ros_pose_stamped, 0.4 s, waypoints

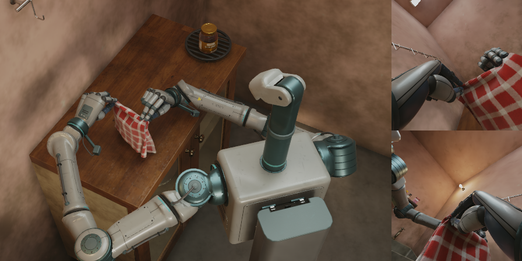R 390 267 1067, -59 79 -13, -10 9 99, 0, tips 16 43 122, 23 56 121, 7 53 125, -8 29 64, -17 31 56. L 471 358 1078, 59 -57 -58, -41 40 -82, 0, tips 18 -43 122, 23 -57 122, 6 -51 123, -8 -29 64, -17 -31 56. Camera -656 421 2358, 59 -18 -79, -27 -96 1
right_pose: {position: {x: 0.3899, y: 0.2675, z: 1.0674}, orientation: {x: 0.245, y: -0.711, z: -0.628, w: 0.201}}
right_gripper: {position: 0.0000}
right_thumb: {thumb_x: 0.0160, thumb_y: 0.0431, thumb_z: 0.1216}
right_index: {index_x: 0.0225, index_y: 0.0564, index_z: 0.1213}
right_middle: {middle_x: 0.0067, middle_y: 0.0534, middle_z: 0.1246}
right_ring: {ring_x: -0.0078, ring_y: 0.0286, ring_z: 0.0643}
right_little: {little_x: -0.0169, little_y: 0.0309, little_z: 0.0564}
left_pose: {position: {x: 0.4709, y: 0.3583, z: 1.0779}, orientation: {x: -0.346, y: 0.817, z: -0.424, w: 0.180}}
left_gripper: {position: 0.0000}
left_thumb: {thumb_x: 0.0176, thumb_y: -0.0429, thumb_z: 0.1224}
left_index: {index_x: 0.0234, index_y: -0.0573, index_z: 0.1218}
left_middle: {middle_x: 0.0060, middle_y: -0.0513, middle_z: 0.1235}
left_ring: {ring_x: -0.0079, ring_y: -0.0288, ring_z: 0.0638}
left_little: {little_x: -0.0168, little_y: -0.0307, little_z: 0.0563}

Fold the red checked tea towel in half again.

right_pose: {position: {x: 0.4016, y: 0.2538, z: 1.0624}, orientation: {x: 0.246, y: -0.713, z: -0.625, w: 0.200}}
right_gripper: {position: 0.0005}
right_thumb: {thumb_x: 0.0187, thumb_y: 0.0689, thumb_z: 0.1080}
right_index: {index_x: 0.0214, index_y: 0.0485, index_z: 0.1186}
right_middle: {middle_x: 0.0047, middle_y: 0.0358, middle_z: 0.1149}
right_ring: {ring_x: -0.0083, ring_y: 0.0283, ring_z: 0.0632}
right_little: {little_x: -0.0158, little_y: 0.0310, little_z: 0.0572}
left_pose: {position: {x: 0.4827, y: 0.3446, z: 1.0729}, orientation: {x: -0.347, y: 0.821, z: -0.418, w: 0.176}}
left_thumb: {thumb_x: 0.0192, thumb_y: -0.0707, thumb_z: 0.1071}
left_index: {index_x: 0.0212, index_y: -0.0471, index_z: 0.1187}
left_middle: {middle_x: 0.0046, middle_y: -0.0370, middle_z: 0.1150}
left_ring: {ring_x: -0.0087, ring_y: -0.0294, ring_z: 0.0631}
left_little: {little_x: -0.0164, little_y: -0.0307, little_z: 0.0583}
